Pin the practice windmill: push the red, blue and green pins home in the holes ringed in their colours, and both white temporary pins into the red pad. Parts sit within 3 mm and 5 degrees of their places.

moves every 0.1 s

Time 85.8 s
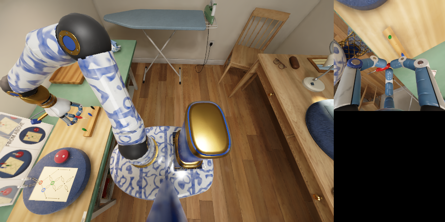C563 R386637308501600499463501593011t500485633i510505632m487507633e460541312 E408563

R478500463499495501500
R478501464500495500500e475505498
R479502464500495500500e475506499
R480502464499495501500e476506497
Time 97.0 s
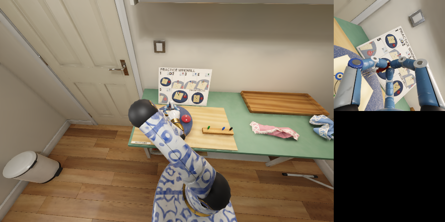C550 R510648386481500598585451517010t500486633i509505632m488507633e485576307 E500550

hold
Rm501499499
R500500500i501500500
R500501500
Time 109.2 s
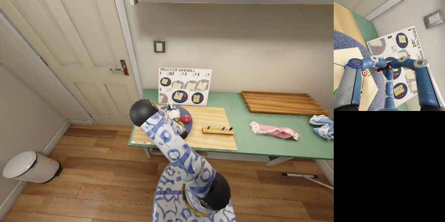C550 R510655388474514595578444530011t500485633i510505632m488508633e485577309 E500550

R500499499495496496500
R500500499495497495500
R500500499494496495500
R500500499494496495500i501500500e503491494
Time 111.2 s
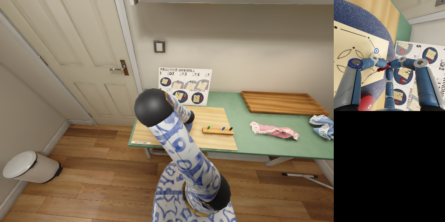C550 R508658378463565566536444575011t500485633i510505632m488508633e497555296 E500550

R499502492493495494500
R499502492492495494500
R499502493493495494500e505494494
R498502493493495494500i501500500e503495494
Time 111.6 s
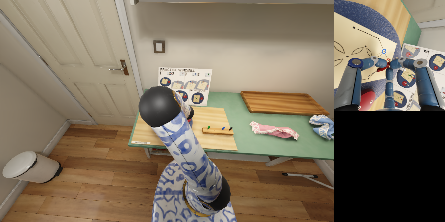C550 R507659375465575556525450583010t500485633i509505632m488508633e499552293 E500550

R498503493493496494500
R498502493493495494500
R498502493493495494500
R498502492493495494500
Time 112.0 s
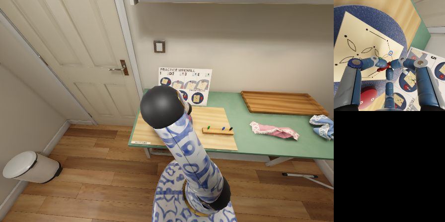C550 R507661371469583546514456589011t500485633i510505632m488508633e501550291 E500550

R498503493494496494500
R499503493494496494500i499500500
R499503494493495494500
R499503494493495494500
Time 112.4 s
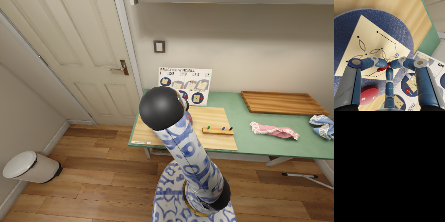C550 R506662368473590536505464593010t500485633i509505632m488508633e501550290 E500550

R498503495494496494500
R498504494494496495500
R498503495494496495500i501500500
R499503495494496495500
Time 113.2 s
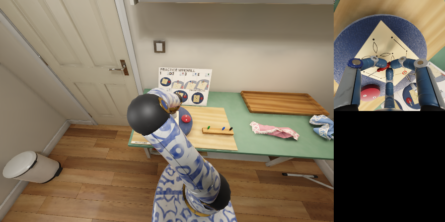C550 R505665364485597517488481598011t500485633i510505632m488508633e492555290 E500550

R499502498495496495500
R500502498495497496500
R499502498495497496500
R500503498496497496500
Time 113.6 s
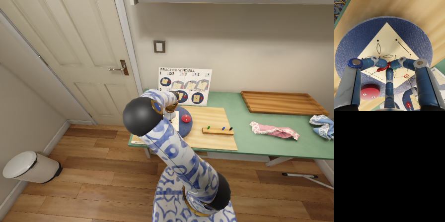C550 R505666363491599509482490598010t500485633i509505632m488508633e489559292 E500550

R500503499496497496500i501500500
R500502499496497496500
R499502500496497497500
R498502500497498497500
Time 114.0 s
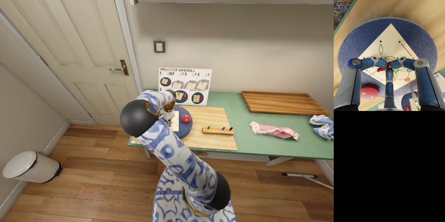C550 R505667362496600503478497597011t500485633i510505632m488508633e486562293 E500550

R500502500497498497500
R500501500497498498500i499500500
hold
R500501500499499499500
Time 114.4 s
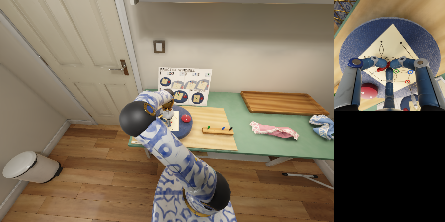C550 R505668362499600499475501597010t500485633i509505632m488508633e485564294 E500550

hold
hold
Ri501500500
hold
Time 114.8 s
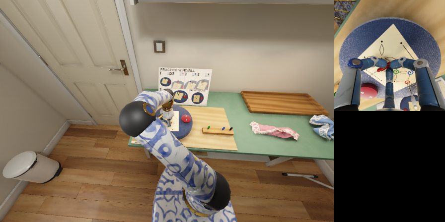C550 R505668362500600498475502597010t500485633i509505632m488508633e484565294 E500550

hold
R500500500
R500501500
R500503500i499500500
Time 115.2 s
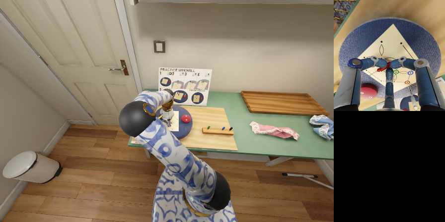C550 R505668362500600498475502597011t500485633i510505632m488508633e484565294 E500550

R500503500
R500502500
R501502500
R501503500
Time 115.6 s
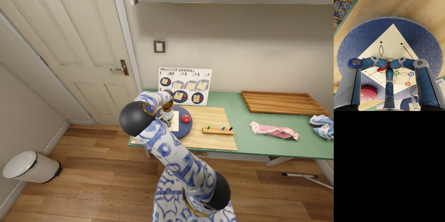C550 R505670362500600498475502597010t500485633i509505632m488508633e484565295 E500550

R500503500
R500502500i501500500
R501502500
hold
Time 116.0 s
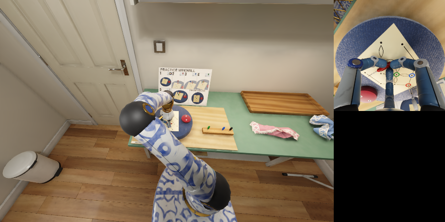C550 R505671362500600498475502597011t500485633i510505632m488508633e484566295 E500550

R500501500
hold
hold
Ri499500500m502497498
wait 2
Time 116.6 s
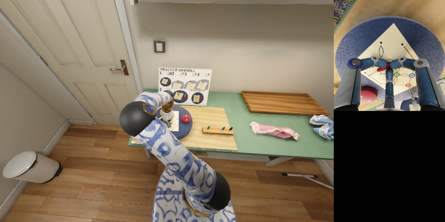C550 R505671362500600498475502597011t500485633i509505632m488508633e484566295 E500550

Rt500501499m501499499
Rt500501500i501500500m501500500
Rt500499500m499501500
Rt500498500i502501500m498501500
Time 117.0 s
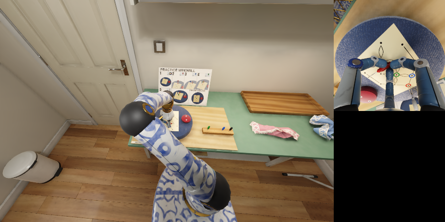C550 R505671362500600498475502597011t500485633i510505631m488508633e484566295 E500550

Rt500497500i503502500m497501500
Rt500494500i507504501m495502500
Rt500496500i507504501
hold
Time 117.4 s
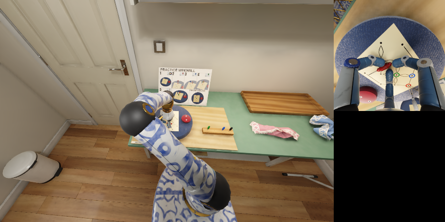C550 R505671362500600498475502597020t500480633i514508632m484509633e484566295 E500550

hold
hold
R500499500
R500497500
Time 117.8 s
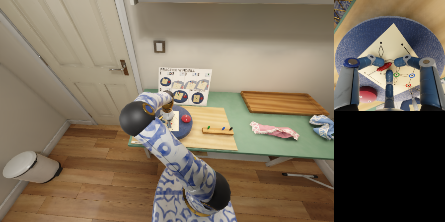C550 R505671362500600498475502597025t500479633i518510633m482510633e484566295 E500550

R500493500
R500490499
R500487499
R500485500
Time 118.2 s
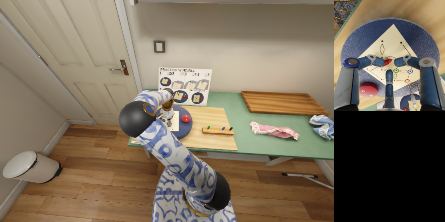C550 R505666362500600499475501597025t500479633i518510633m482510633e485564294 E500550

R500483500
R500482500
R500482500
R500484500
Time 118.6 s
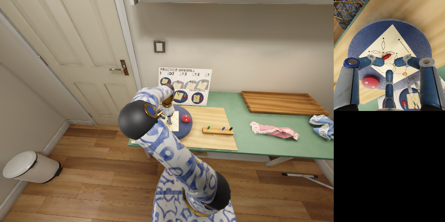C550 R505659362500600499475501597025t500479633i518510633m482510633e486561291 E500550

R500485500
R501486500
R501489500
R500493500
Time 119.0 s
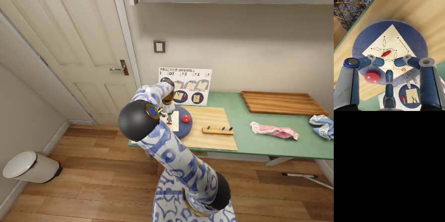C550 R505653362500600499475501597025t500479633i518510633m482510633e487559289 E500550

R499496500
hold
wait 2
Rt500498502i502502502m498501502
Rt500485510i513508511m487508510
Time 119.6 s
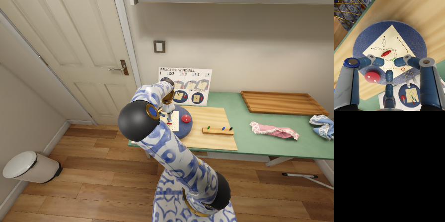C550 R505653362500600498475502597026t500479634i518510633m482511633e487559288 E500550

Rt500468515i533519516m467519516
Rt500454511i545526511m455526511
Rt500457503i539522502m461522502
Rt500472498
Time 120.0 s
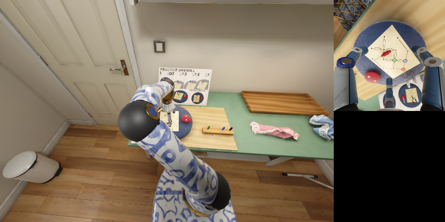C550 R505653362500600498475502597125t500431649i562536649m438536649e487559288 E500550

Rt500487498i509505498
Rt500495499
hold
Rt500510500i495497500m505497500
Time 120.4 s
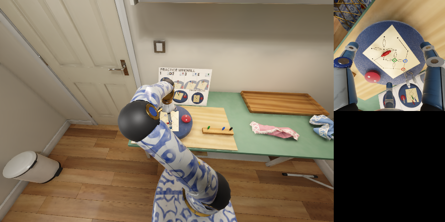C550 R505653362500600498475502597142t500418647i571541647m429541647e487559288 E500550

Rt500513500i490494500m510494500
R501500500499499499500t500511500i490495500m510494500
R501499500498498498500t500507500i491495500m510495500
R500499501498497498500t500506500i491495500m510495500
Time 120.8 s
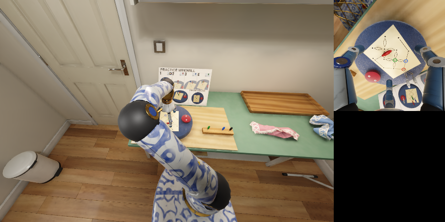C550 R505653362502600497473503596120t500432647i559534647m441534647e487559289 E500550

R500500501498496498500t500505500i491495500m510494500
R500500500497496497500t500505500i491495500m510494500
R500500500496495496500t500506500i491495500m510494500
R500500500496494495500t500507500i491495500m510494500
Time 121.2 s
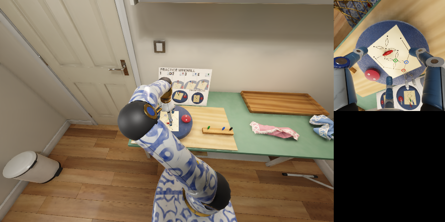C550 R505652362505600494468508595100t500438647i550529647m452528647e486561290 E500550

R501500500496494495500t500508500i491494500m510494500
R500500500495494495500t500508500i490494500m510494500
R500500501494493495500t500509500i490494500m510494500
R500500501494492494500t500508500i489494500m511494500e490515506
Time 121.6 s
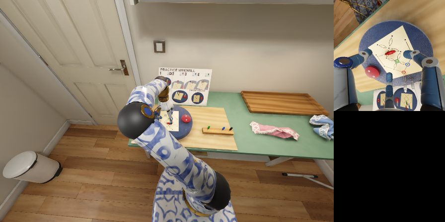C550 R505653362515598486459519589072t500450647i537521647m466520647e484565293 E500550

R500500500494492494500t500510500i489494500m511494500
R499501499494492493500t500512500i488493500m511494500e490515504
R500501500494491493500t500513500i488493500m510494500
R500500501493491493500t500513499i494497499m505497499e492515505
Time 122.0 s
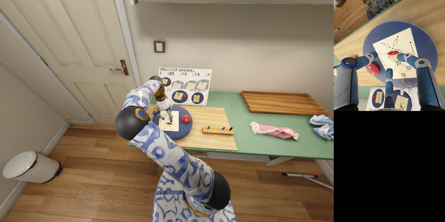C550 R506653362527594481451531581042t500464647i523513647m479512647e480571295 E500550

R501500500493491493500t500513499i494497499m504498499e489519505
R501501500493491493500t500505499i497498499
R500501500493490493500t500501499i494496498m506497498e490519503
R501501501493490492500t500501500i499499500m501499500e489522502
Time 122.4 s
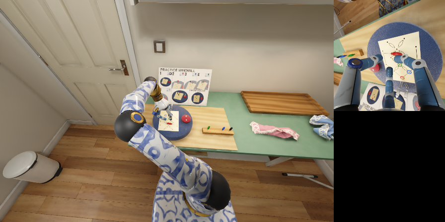C550 R506653362538589476445543571029t500474646i518511646m482511646e475579297 E500550

R500501500493491492500t500503501e490521502
R500501500493491493500m498501501e491520501
R501500500493491493500t500504501e490522499
R501501500493490492500t500503499i497498499m503498499
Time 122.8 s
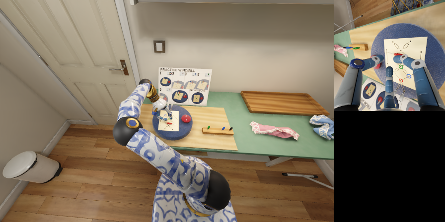C550 R506653362553581473441557556025t500477647i517510646m483510646e471588297 E500550

R501501500493490492500t500503499i501500500m499500500e493517500
R501501499493491493500t500501500e492520498
R501501499494492493500m498501501
R500502499494492493500e493519497
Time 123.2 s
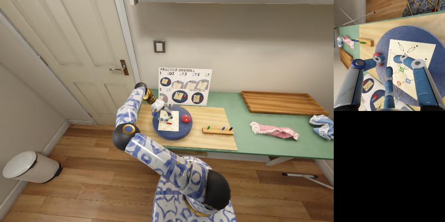C550 R507653362565571474441569542024t500479647i518510646m482510646e468596296 E500550

R500502499494492494500e493520497
R500503500494492494500e494519497
R501504500494493494500e495519497
R501505500495493495500e495518497
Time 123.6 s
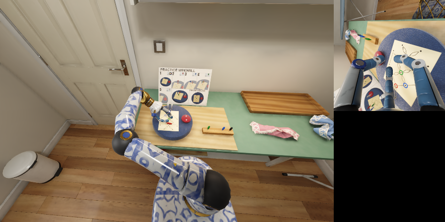C550 R507654362574563475443578528025t500479647i518510646m482510647e465604295 E500550

R500506500496493495500e495517495
R500506499496494495500e496515496
R500507500496495496500e497514496
R500507500497496497500
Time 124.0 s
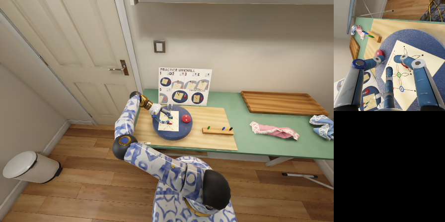C550 R507657362580556479447583518025t500479647i518510646m482510647e464611293 E500550

R501507499498496497500
R501507499498497498500e498513497
R500507500498498498500e499515498
R500507500e498513499
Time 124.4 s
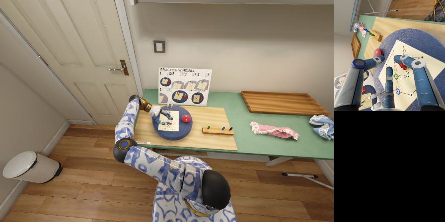C550 R507660362583552481449585513025t500479647i518510646m482510647e463616292 E500550

R500506500e500507499
R501506500
R501505500
R500504500
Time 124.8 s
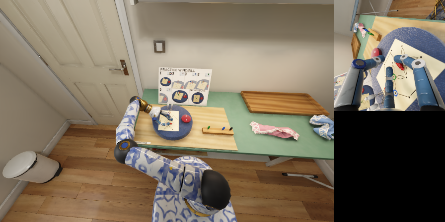C550 R508663362583552481450585512025t500479647i518510646m482510647e463618292 E500550

R500504500
R501503500
hold
R500500500
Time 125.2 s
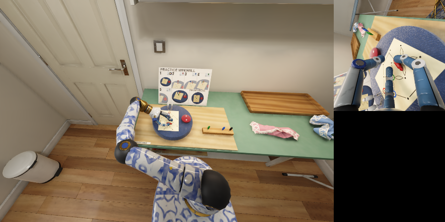C550 R508664362583552481449585512025t500479647i518510646m482510647e463619292 E500550

hold
R500500500
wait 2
R500500500
R500501500
R500503500
R500504499
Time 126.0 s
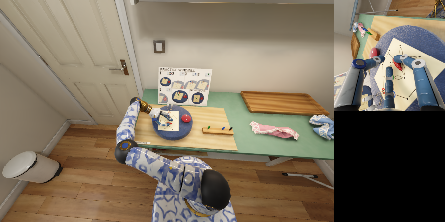C550 R507665362583552481449585512025t500479647i518510646m482510647e463619292 E500550

R500504499
R501504500
R501504501
R500504500
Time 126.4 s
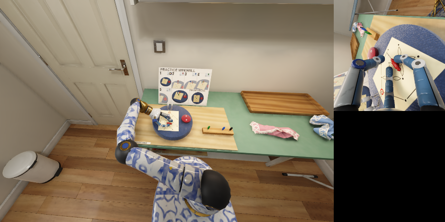C550 R508667362583552481449585512025t500479647i518510646m482510647e463620292 E500550

hold
R500502500
hold
R500501500
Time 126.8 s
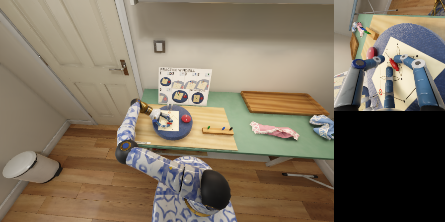C550 R508668362583552481450585512025t500479647i518510646m482510647e463621292 E500550

R500501500
R500501500
R500501500
hold
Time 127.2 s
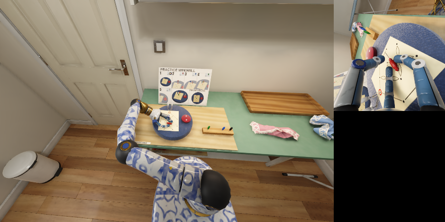C550 R507668362583552481449585512025t500479647i518510646m482509647e463621293 E500550

hold
R500501500m501501500
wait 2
Ri499501501
Ri499502501m501502500
hold
Rm501503500
hold
Ri500503500m501503500
hold
Rm501503500
hold
Rt500502499i498500499m502500499
Rt500506498i493497498m506497498
R500501500i493497498m506497498
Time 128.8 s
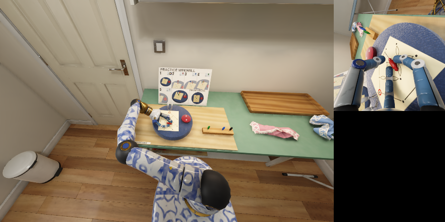C550 R507668362583552481449585512020t500482646i516509646m485509645e463621293 E500550

R501501500i495497498
Rt500503499i496498498m504498498
Rm504498499
hold
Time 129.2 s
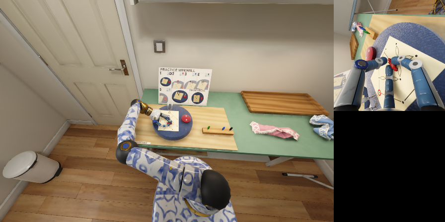C550 R508669362583552481449585512011t500486645i512506644m488506644e463621293 E500550

Rt500501500i497499499
Rt500501500
hold
hold
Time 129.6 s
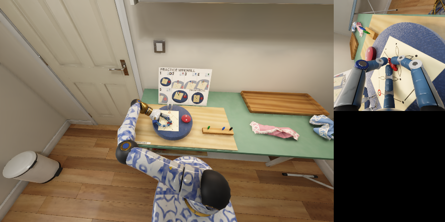C550 R508669362583552481449585512010t500488644i512505644m488506645e463621293 E500550

R500500500
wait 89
R500499500
R500498500
R500497500
R500496500
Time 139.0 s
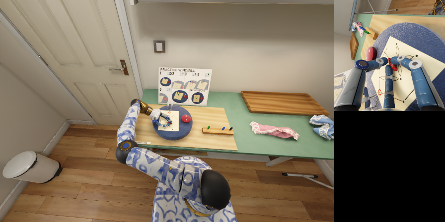C550 R508668362583552481449585512010t500488644i512505644m488506645e463621293 E500550

R500496500
R501496500
R501496500
R500496500
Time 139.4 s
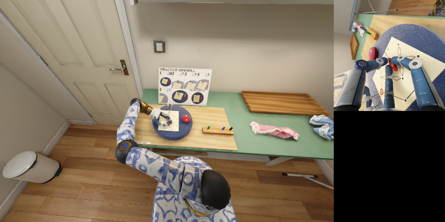C550 R508666362583552481449585512010t500488644i512505644m488506645e463620292 E500550

hold
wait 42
R500499500
hold
R500498500
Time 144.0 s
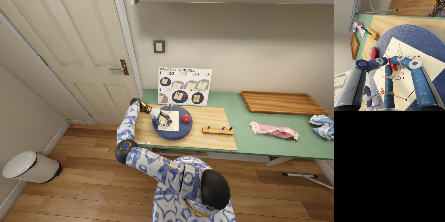C550 R507666362583552481449585512010t500488644i512505644m488506645e463620292 E500550

R500497499500500501500
R500496499501500502500
R500496500501500502500
R501495501501500503500
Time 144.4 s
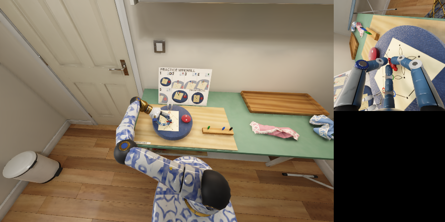C550 R507664362582554481447584513010t500488644i512505644m488506645e463618292 E500550

R501495500501500504500
R501494500501500505500
R501493500502501505500
R501494500502501506500
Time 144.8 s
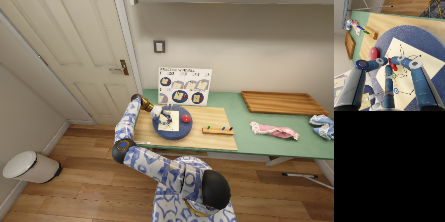C550 R508662362577561482441579516010t500488644i512505644m488506645e462614291 E500550

R500494500502501506500
R500494499502501506500
R501494499502501507500
R500493500503500508500
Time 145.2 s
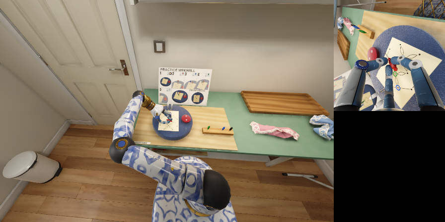C550 R508660362570569483434572519010t500488644i512505644m488506645e462609290 E500550

R500493500503501508500
R500492500503501509500
R501492501503501509500
R501493500503501509500
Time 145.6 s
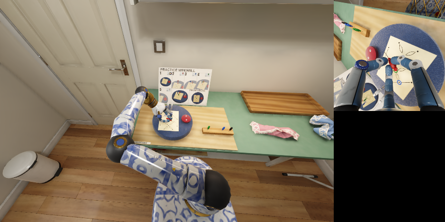C550 R507657362561578486425562523010t500488644i512505644m488506645e463601289 E500550

R501494499503501509500
R501494499503501510500
R501494501503501510500
R501494502504501510500
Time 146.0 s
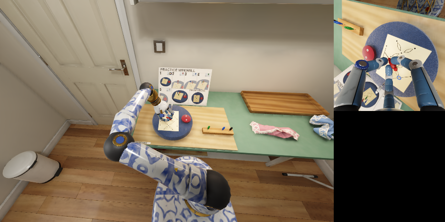C550 R507654362548587489417549527010t500488644i512505644m488506645e465594288 E500550

R501495503504502511500
R502496503503502511500
R502497505503501511500
R502497506504501511500
